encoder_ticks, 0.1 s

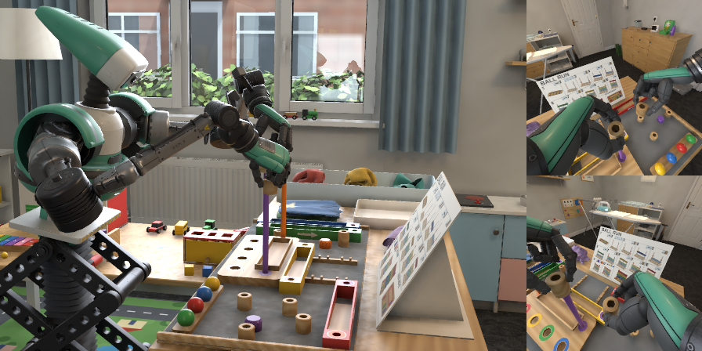R joints 72 61 -39 104 89 -72 37, 549 -200 276, -9 52 -85, 99 17 0, 15, tips 15 26 124, 15 65 125, 7 45 63, -10 43 56, -22 42 51. L joints 94 22 -59 97 71 -78 65, 523 -95 318, -16 -46 -87, -96 26 4, 23, tips 15 -27 124, 24 -64 126, 7 -66 125, -10 -42 56, -21 -41 51. Torso joints 190. Base. Camera 731 -1541 549, -14 97 -19, 99 15 1
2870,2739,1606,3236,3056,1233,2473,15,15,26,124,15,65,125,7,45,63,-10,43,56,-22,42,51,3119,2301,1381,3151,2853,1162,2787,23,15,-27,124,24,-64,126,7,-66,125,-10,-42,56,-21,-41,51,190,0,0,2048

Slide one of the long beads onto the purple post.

2871,2739,1606,3237,3056,1233,2473,0,16,37,122,16,54,123,7,45,63,-10,42,56,-22,42,51,3113,2304,1379,3154,2849,1166,2787,8,16,-38,122,23,-58,124,6,-61,123,-10,-42,57,-21,-40,52,190,0,0,2048
